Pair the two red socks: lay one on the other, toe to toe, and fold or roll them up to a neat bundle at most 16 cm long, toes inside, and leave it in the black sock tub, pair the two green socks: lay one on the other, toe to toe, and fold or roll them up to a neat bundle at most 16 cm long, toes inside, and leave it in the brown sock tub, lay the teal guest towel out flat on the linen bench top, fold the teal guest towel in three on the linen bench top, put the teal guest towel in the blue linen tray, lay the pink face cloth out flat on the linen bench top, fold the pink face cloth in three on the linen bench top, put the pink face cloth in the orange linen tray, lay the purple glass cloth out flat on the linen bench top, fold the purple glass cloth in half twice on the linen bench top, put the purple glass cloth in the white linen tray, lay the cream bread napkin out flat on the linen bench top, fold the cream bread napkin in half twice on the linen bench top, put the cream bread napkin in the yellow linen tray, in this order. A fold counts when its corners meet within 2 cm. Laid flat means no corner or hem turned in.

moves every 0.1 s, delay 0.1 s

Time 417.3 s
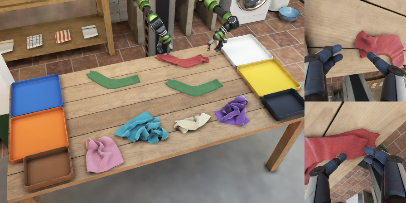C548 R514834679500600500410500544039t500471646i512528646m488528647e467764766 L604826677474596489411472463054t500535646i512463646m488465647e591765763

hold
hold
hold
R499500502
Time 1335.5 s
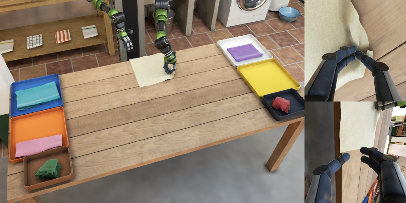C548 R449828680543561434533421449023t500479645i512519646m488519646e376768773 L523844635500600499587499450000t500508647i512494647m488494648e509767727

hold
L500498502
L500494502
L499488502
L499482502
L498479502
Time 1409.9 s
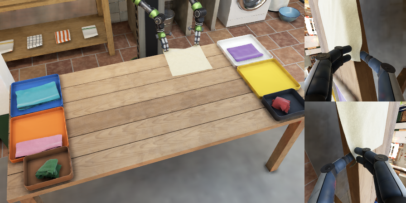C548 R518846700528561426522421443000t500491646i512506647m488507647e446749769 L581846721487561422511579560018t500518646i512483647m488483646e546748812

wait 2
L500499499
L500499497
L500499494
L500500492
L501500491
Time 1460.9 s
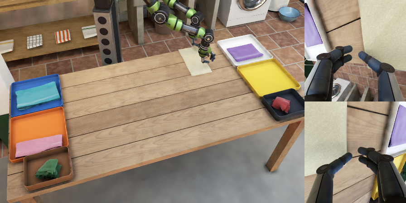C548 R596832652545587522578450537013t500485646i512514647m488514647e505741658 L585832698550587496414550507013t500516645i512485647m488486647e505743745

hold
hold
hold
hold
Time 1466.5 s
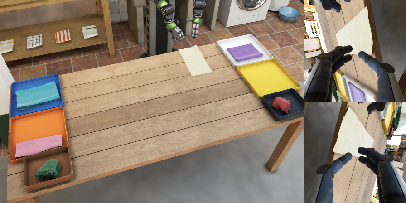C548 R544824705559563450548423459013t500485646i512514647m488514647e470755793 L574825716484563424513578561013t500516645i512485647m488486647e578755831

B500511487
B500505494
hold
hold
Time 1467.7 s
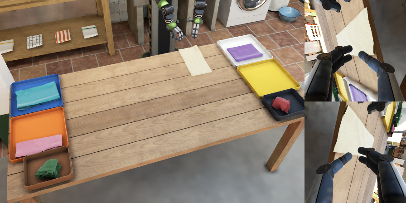C548 R544824706557563448547423457013t500485646i512514647m488514647e474755797 L574825715481563425516578561013t500516645i512485647m488486647e584755830

Lt500528504m500504500
Lt500528502
Lt500528499
Lt500528495
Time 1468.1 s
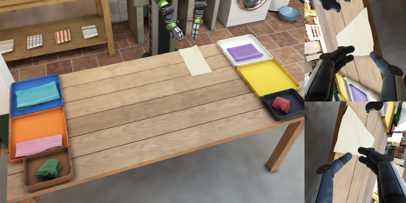C548 R544824706557563448547423457013t500485646i512514647m488514647e474755797 L574825715481563425516578561040t500547649i512490647m488490647e584755830

Lt500525494
Lt500520495
Lt500514496
Lt500512496
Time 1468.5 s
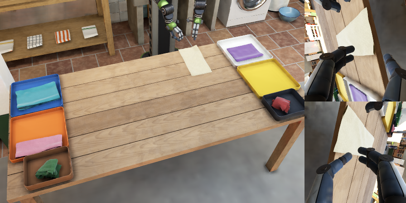C548 R544824706557563448547423457013t500485646i512514647m488514647e474755797 L574825715481563425516578561069t500576643i512490647m488490647e584755830

Lt500511495
Lt500511495
Lt500510494
Lt500508495
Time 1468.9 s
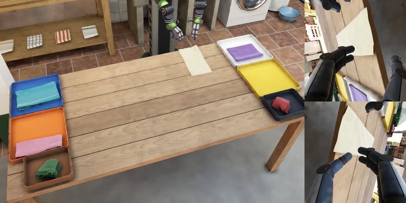C548 R544824706557563448547423457013t500485646i512514647m488514647e474755797 L574825715481563425516578561083t500591637i512490647m488490647e584755830

Lt500505496
hold
hold
L499499500
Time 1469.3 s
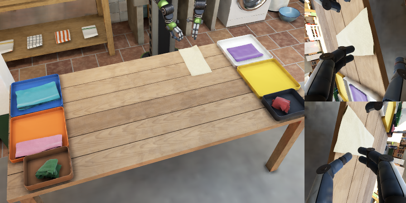C548 R544824706557563448547423457013t500485646i512514647m488514647e474755797 L574825715481563425516578561089t500597633i512490647m488490647e584755830

hold
hold
L499500501
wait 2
Rt500485500i500495500m500495500
Rt500476503
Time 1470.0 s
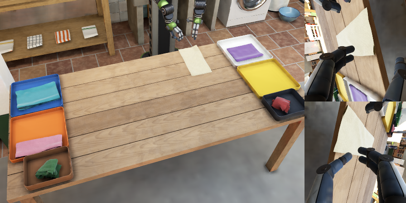C548 R544824706557563448547423457013t500485646i512514647m488514647e474755797 L574825715481563425516578561089t500597632i512490647m488490647e584755830

Rt500472504
Rt500472501
Rt500472498
Rt500472495
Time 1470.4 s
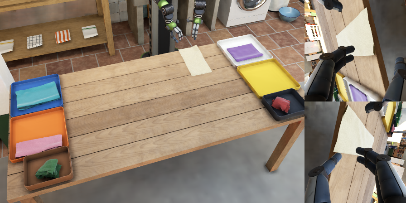C548 R544824706557563448547423457037t500455649i512510647m488510647e474755797 L574825715481563425516578561089t500597632i512490647m488490647e584755830

Rt500475494
Rt500480494
Rt500484494
Rt500487494
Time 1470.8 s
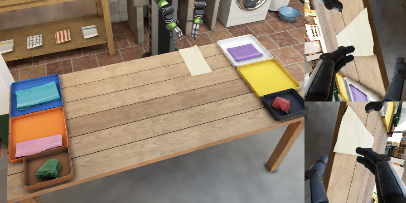C548 R544824706557563448547423457069t500424643i512509647m488510647e474755797 L574825715481563425516578561089t500597632i512490647m488490647e584755830

Rt500488494
Rt500490495
Rt500491495
hold
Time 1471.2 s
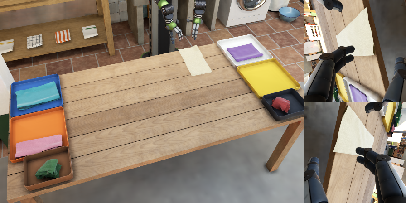C548 R544824706557563448547423457085t500408636i512509647m488510647e474755797 L574825715481563425516578561089t500597632i512490647m488490647e584755830

hold
hold
hold
R499500500
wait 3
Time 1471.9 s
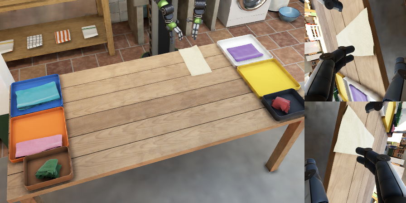C548 R544824706557563448547423457089t500403633i512509647m488510647e474755797 L574825715481563425516578561089t500597632i512490647m488490647e584755830

R501505498 L502504498
R502511496 L505509496
R503519492499499499500 L507516493499499500500
R504525490 L509522490
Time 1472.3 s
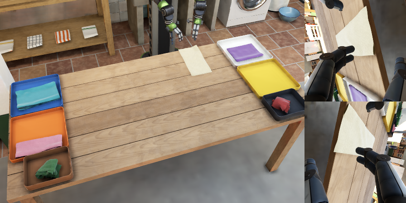C548 R544827705557563448547422457089t500403633i512509647m488510647e474755796 L575827714481563425515578561089t500597632i512490647m488490647e584755829

R504529490499499499500 L508526490499499501500
R504531491499499499500 L507528491499499501500
R504532493499499499500 L504529492
R504531495 L502529494499499500500
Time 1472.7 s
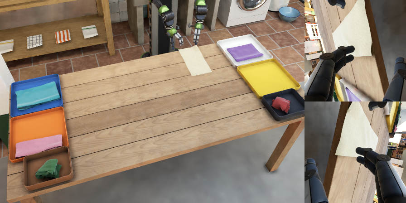C548 R546836701559562448546421459089t500403633i512509647m488510647e478755791 L577835711482562424514579560089t500597632i512490647m488490647e584755824

R503526497 L500525496
R502519498 L499519498
R501512500 L498511499
hold
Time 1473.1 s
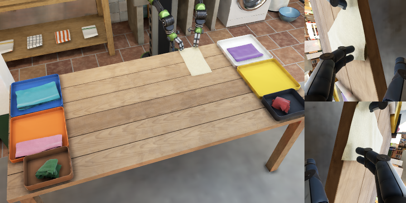C548 R547844700560561448546421460089t500403633i512509647m488510647e481755786 L578843709482561423514579560089t500597632i512490647m488490647e584755818

hold
hold
hold
R500502500 L500503499
R501505499 L501507498
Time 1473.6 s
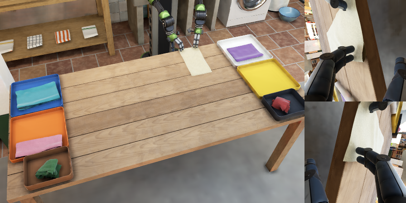C548 R547845700559561448546421460089t500403633i512509647m488510647e481755785 L577844709482561423514579560089t500597632i512490647m488490647e584755817

R501507499 L501509498
R500506499 L500509499
R500504500
hold
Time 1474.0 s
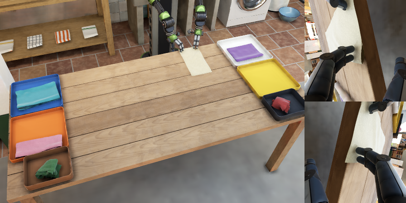C548 R547847699559561448546421459089t500403633i512509647m488510647e482755784 L577846708482561423514579560089t500597632i512490647m488490647e584755815

R499501502 L499500502
R499501503 L499500503
R499501506 L499500505
R498500508 L498499507
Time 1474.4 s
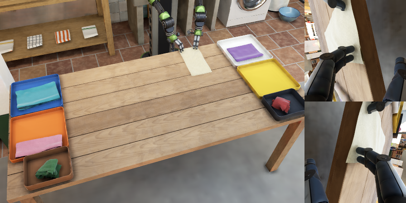C548 R547848699560561448546421460090t500403633i512510647m488510647e482755784 L577847708482561423514579560089t500597632i512490647m488490647e584755815

R497500510 L497499510
R496500511 L497499511
R496500512 L497499511
R497500510 L497499509
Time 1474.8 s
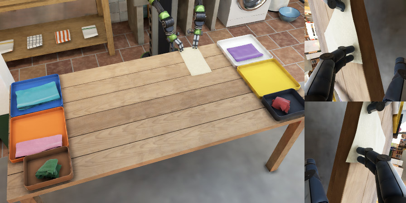C548 R546848702559561448546421460091t500403633i512511647m488511647e481755786 L576847711482561423514579560089t500597632i512490647m488490647e584755817

R498500507
hold
hold
L500500501
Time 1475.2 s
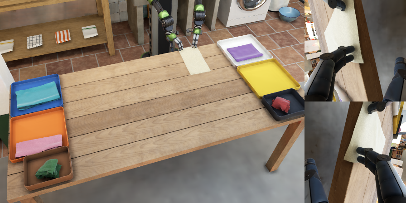C548 R546848704559561448546421460091t500403633i512511647m488511647e480755788 L576847713482561423514579560089t500597632i512490647m488490647e584755819

hold
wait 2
R500500499
R501500498 L499499502
R501500497
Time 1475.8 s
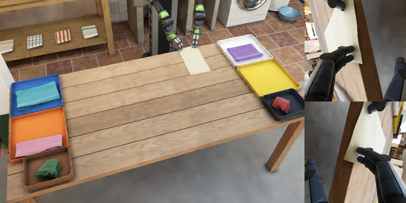C548 R546848704559561448546421460091t500403633i512511647m488511647e480755788 L576847713482561423514579560089t500597632i512490647m488490647e584755820

R501500497
R501500497
hold
hold
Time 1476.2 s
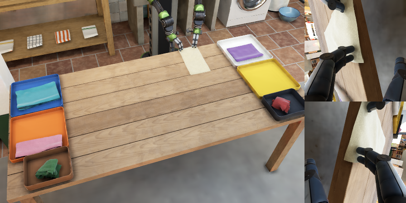C548 R546848703559561448546421460091t500403633i512510647m488511647e480755787 L576847713482561423514579560089t500597632i512490647m488490647e584755820

hold
Rt500502502
Rt500511508
Rt500507505
Rt500507505
Rt500513508
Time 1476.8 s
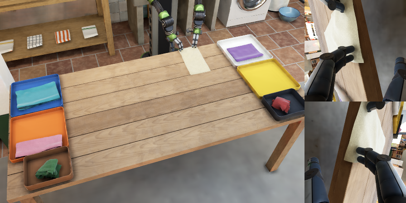C548 R546848703559561448546421459083t500410638i512510647m488511647e480755787 L576847713482561423514579560089t500597632i512490647m488490647e584755820

Rt500513508
Rt500513507
Rt500514506
Rt500514506
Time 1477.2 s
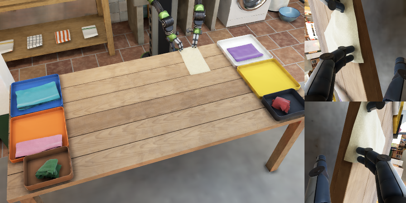C548 R546848703559561448546421459070t500423646i512510647m488511647e480755787 L576847713482561423514579560089t500597632i512490647m488490647e584755820

Rt500514505
Rt500515504
Rt500515504
Rt500515503
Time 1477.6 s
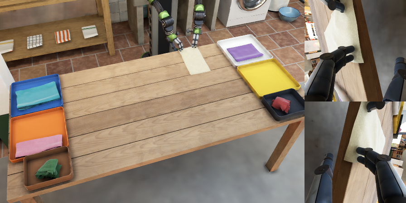C548 R546848703559561448546421459053t500440652i512510647m488511647e480755787 L576847713482561423514579560089t500597632i512490647m488490647e584755820

Rt500514502
Rt500508501 Lt500490507
Rt500506500 Lt500487508
Rt500505500 Lt500487508
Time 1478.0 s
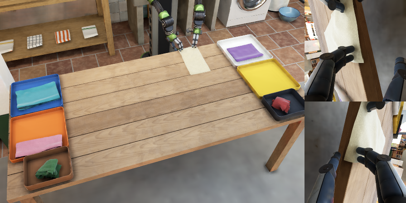C548 R546848703559561448546421459037t500457655i512510647m488511647e480755787 L576847713482561423514579560088t500595634i512490647m488490647e584755820

Rt500505500 Lt500487507
Rt500505500 Lt500486506
Rt500505500 Lt500486506
Lt500486505
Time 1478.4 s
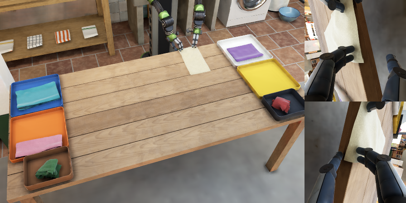C548 R546848703559561448546421459031t500462655i512510647m488511647e480755787 L576847713482561423514579560070t500578644i512490647m488490647e584755820

Rt500503499 Lt500486504
Rt500503499 Lt500486504
Rt500503499 Lt500485503
Rt500505499 Lt500485502
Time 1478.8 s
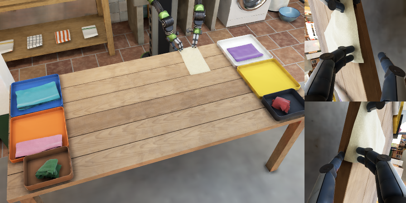C548 R546848703559561448546421459027t500467655i512510647m488511647e480755787 L576847713482561423514579560053t500561649i512490647m488490647e584755820

Rt500505499 Lt500485502
Rt500505499 Lt500485501
Rt500505499 Lt500485500
Rt500505499 Lt500485499
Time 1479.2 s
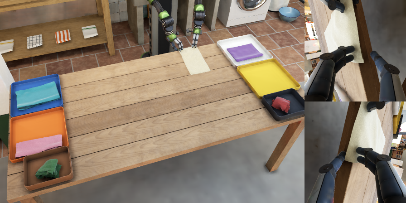C548 R546848703559561448546421459022t500471654i512510647m488511647e480755787 L576847713482561423514579560035t500543652i512490647m488490647e584755820

L500500501
R500499500t500504499 Lt500490499
L500501501t500490498
R500499501t500504499 Lt500490498
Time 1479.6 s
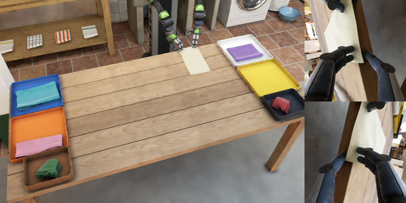C548 R546848703559561448546421459020t500474653i512511647m488511647e480755787 L576847713482561423514579560020t500528651i512490647m488490647e584755820

Rt500504499 Lt500491498
R500498502t500504499 Lt500493498
R500498503t500504498 Lt500492498
R499498503t500504498 Lt500491497
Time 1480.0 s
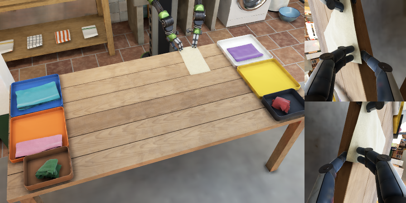C548 R546847703559561448546421459017t500476652i512511647m488511647e480755787 L576847713482561423514579560011t500518649i512490647m488490647e584755820

R499498503t500504499 Lt500491497
Rt500505498 Lt500491497
Lt500492497
hold
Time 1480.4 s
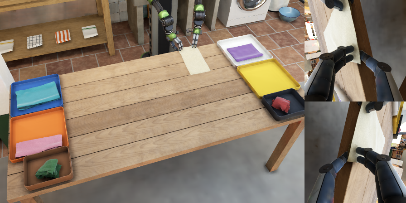C548 R546847704559561448546421459011t500482650i512510647m488510647e480755788 L576848714482562423514579560007t500513647i512489647m488489647e584755820

Rt500503498 Lt500495497
Lt500496498
Rt500503498 Lt500497498
Rt500503498 Lt500497498
Rt500503498
Rt500504498 Lt500496498
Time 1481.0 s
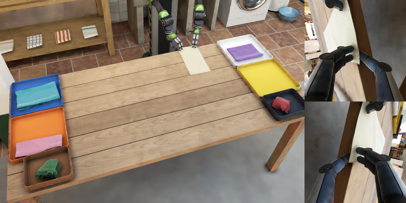C548 R546847704559561448546421459006t500487647i512510647m488510647e480755788 L576848714482562423514579560006t500512646i512489647m488489647e584755820

Rt500504498 Lt500495498
Rt500504498 Lt500494498
Rt500504498 Lt500493498
hold
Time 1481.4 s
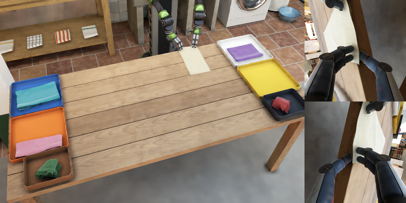C548 R546847704559561448546421459003t500489645i512510647m488510647e480755788 L576848714482562423514579560005t500512645i512489647m488489647e584755820

Lt500493498
Rt500502500
Rt500498501i500495500m500495500 Lt500499500i500506499m500505500
Ri500494500 Li500507499m500506500
Ri500494499m500494499
R500500501i500492499m500493499 L500499499t500499499i500507499m500507499
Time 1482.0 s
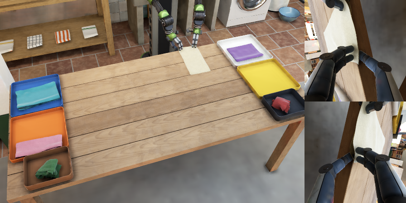C548 R546847704559561448546421460003t500488646i512508648m488508647e480755788 L576847714482562423514579560004t500512646i512490648m488491648e584755820

R499500502 L500498500i500502499m500508499
R499499502t500503499i500497498m500498499 L500498500t500496498i500504498m500504498
R499499503t500508498i500494497m500496498 L500497501t500492497i500506497m500505497
Rt500511496i500492496m500493497 L499497502t500491497i500506497m500506496
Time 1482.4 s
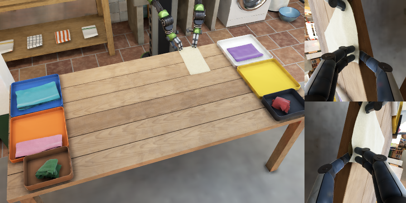C548 R546846704560561448546421460003t500486646i512506648m488505648e479755788 L576847714482561423514579560003t500513646i512491647m488494648e584755820

R499498502t500510496m500492497
R499499502i500491496 Lm500505498
L500499501
L500499501
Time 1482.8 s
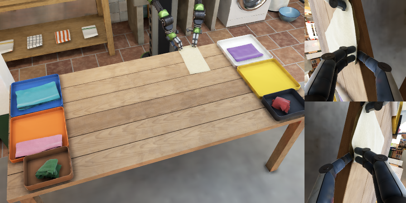C548 R546846705560561448546421460000t500489646i512506647m488506647e479755789 L575846714482561423514579560000t500510645i512493646m488494647e584755821

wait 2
R499497501 L500497501
R499495501 L500494502
R499491502 L500491502499500500500
R500488502499500499500 L499487502
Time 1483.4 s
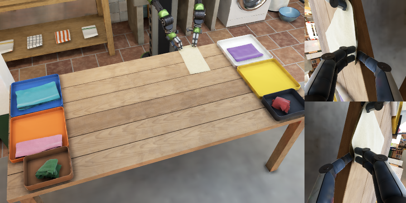C548 R545846705560561448546421460000t500489646i512506647m488505647e479755789 L575845714482561423514579560000t500510645i512493646m488494647e584755822

R500484501 L499483502498500500500t500494498i500506499m500506498
R500481500498500498500 L500479501497500500500t500493497i500506498
R500476498497500498500 L500476500497500501500t500494498
R500472497497500497500 L501472498496500501500t500496499i500504499m500503499
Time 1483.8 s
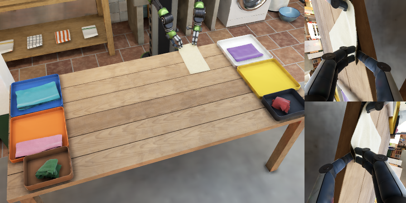C548 R546841705560560447545420460000t500489645i512506647m488504647e477755792 L575840714482560422514580558000t500509645i512494647m488495647e584755825

R501468495497500497500 L501468496496500501500t500497499i500503499
R501465493497500496500 L502465495495500501500
R502462492496500496500 L503461493494500501500
R502460492496500495500 L503458492494500502500
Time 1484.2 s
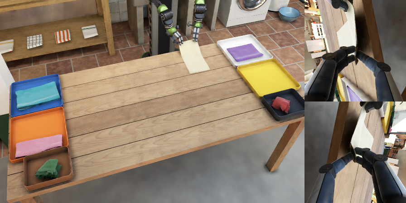C548 R546832703562557446542418463000t500489645i512506647m488504647e475755795 L576831713481557420513582555000t500510646i512493647m488495647e584755829

R502457493495500495500 L503456493494500502500
R502455495495500495500 L502455496494500502500
R501455497495500495500 L501454497493500501500
R500455499495500495500 L501454498492500501500
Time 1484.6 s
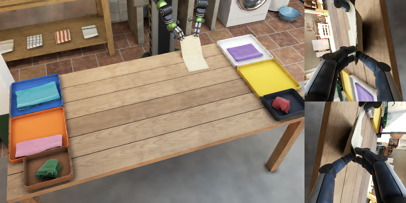C548 R547818701565551443538414466000t500489645i512506647m488504647e473755798 L577817711480551416511586550000t500509646i512494647m488495647e583754833

R500454499495500494500 L500455499492500502500
R499455500495500494500 L500454500492500502500
R500454500494500494500 L501454500492500502500
R500454500494500494500 L501454501492500502500
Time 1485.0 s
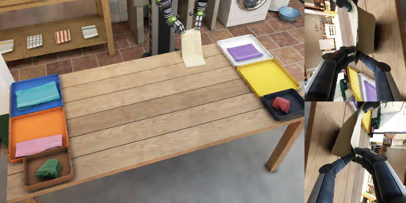C548 R547804700567544441533410471000t500489645i512505647m488504647e471754802 L577803710480544412510590543000t500509646i512494647m488495647e583754837

R500455501494500494500 L501454501492500502500
R499455501494500494500 L500455502492500502500
R498454503494500494500 L499455505492500502500
R497455506495500494500 L498456507492500502500
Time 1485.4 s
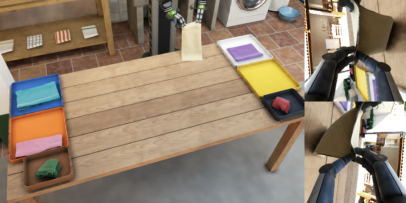C548 R547789700570536438527407476000t500489645i512505647m488504647e470753805 L577788710479536409508593535000t500509646i512494647m488495647e583753840

R497459509495500494500 L497460509492500502500
R497464510495500495500 L497465511493500501500
R497471511496499496500 L497470511494500501500
R497475511497499496500 L497475510495500501500
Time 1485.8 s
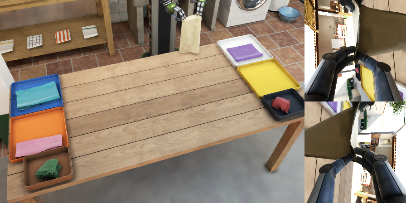C548 R546776702572528436521404481000t500489645i512505647m488504647e468753809 L576775712478528406506596527000t500509646i512494647m488495647e582752845

R498479509497500497500 L498479509
R498484508498500497500 L498483507497500501500
R499489505 L498489505
R499494503499500499500 L499494504
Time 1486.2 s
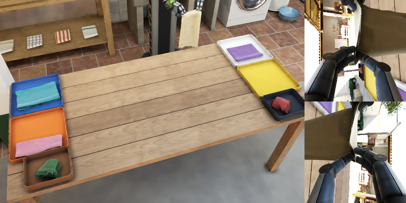C548 R546768705573524436518403484000t500489645i512505647m488504647e466752812 L576767715478523405505597523000t500509645i512494647m488495647e582751848

hold
L500499501
hold
hold
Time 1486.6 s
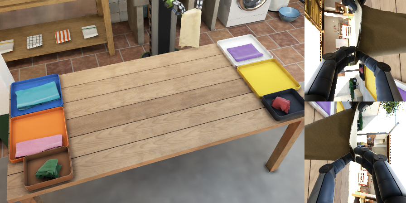C548 R545767705573522436517403485000t500489645i512505647m488504647e466752812 L575766715478523405505597522000t500509645i512494647m488495647e582751849

hold
hold
hold
hold
